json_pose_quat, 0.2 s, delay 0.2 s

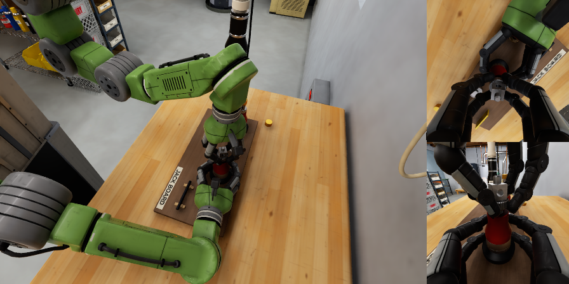R 484 34 64, 9 98 -18, 100 -9 0, 27, tips 19 -21 146, 18 22 146, -18 29 146, -18 -28 146. L 485 37 118, 0 0 -100, -93 -36 0, 11, tips 18 13 147, 18 -13 147, -18 -14 147, -18 13 147. Base. Camera 488 -290 589, -5 61 -79, 99 11 2
{"right": {"position": [0.484, 0.034, 0.064], "rotation": [0.432, -0.565, -0.520, -0.473], "gripper": 0.027, "thumb": [0.019, -0.021, 0.146], "index": [0.018, 0.022, 0.146], "middle": [-0.018, 0.029, 0.146], "ring": [-0.018, -0.028, 0.146]}, "left": {"position": [0.485, 0.037, 0.118], "rotation": [0.000, -0.824, 0.567, 0.001], "gripper": 0.011, "thumb": [0.018, 0.013, 0.147], "index": [0.018, -0.013, 0.147], "middle": [-0.018, -0.014, 0.147], "ring": [-0.018, 0.013, 0.147]}, "base": [0.000, 0.000, 0.000]}

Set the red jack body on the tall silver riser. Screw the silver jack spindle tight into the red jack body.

{"right": {"position": [0.484, 0.034, 0.063], "rotation": [0.432, -0.564, -0.520, -0.474], "gripper": 0.013, "thumb": [0.019, -0.008, 0.141], "index": [0.018, 0.005, 0.140], "middle": [-0.018, 0.011, 0.141], "ring": [-0.018, -0.010, 0.141]}, "left": {"gripper": 0.000, "thumb": [0.018, 0.002, 0.143], "index": [0.018, 0.001, 0.140], "middle": [-0.018, 0.000, 0.141], "ring": [-0.018, -0.001, 0.140]}}
